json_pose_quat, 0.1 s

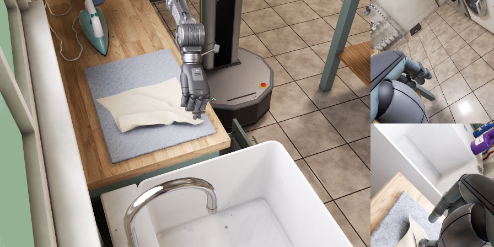R 842 -529 929, -2 -26 -97, 100 0 -2, 17, tips 18 32 148, 18 80 149, 7 52 88, -12 48 79, -26 47 71. L 729 266 1005, 0 0 -100, -100 0 0, 114, tips 18 13 147, 25 -124 148, 5 -124 149, -15 -125 145, -33 -123 122. Camera 1721 -848 1879, -64 21 -73, 34 94 -3
{"right": {"position": [0.842, -0.529, 0.929], "rotation": [0.086, 0.701, 0.701, -0.099], "gripper": 0.017, "thumb": [0.018, 0.032, 0.148], "index": [0.018, 0.080, 0.149], "middle": [0.007, 0.052, 0.088], "ring": [-0.012, 0.048, 0.079], "little": [-0.026, 0.047, 0.071]}, "left": {"position": [0.729, 0.266, 1.005], "rotation": [0.000, 0.707, -0.707, -0.001], "gripper": 0.114, "thumb": [0.018, 0.013, 0.147], "index": [0.025, -0.124, 0.148], "middle": [0.005, -0.124, 0.149], "ring": [-0.015, -0.125, 0.145], "little": [-0.033, -0.123, 0.122]}}

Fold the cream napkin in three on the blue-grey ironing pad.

{"right": {"position": [0.829, -0.546, 0.960], "rotation": [0.123, 0.707, 0.694, -0.063], "gripper": 0.016, "middle": [0.007, 0.052, 0.089], "ring": [-0.012, 0.048, 0.078]}, "left": {"position": [0.729, 0.266, 1.006]}}
